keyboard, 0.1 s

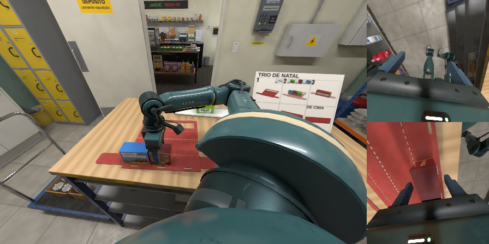R -94 385 312, 0 100 0, -5 0 -100, 80. L -391 261 -75, 0 100 0, 58 0 81, 110. Base. Head -54 38. Camera 453, 0 61 79, 100 0 0

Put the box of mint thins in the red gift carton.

R> r4
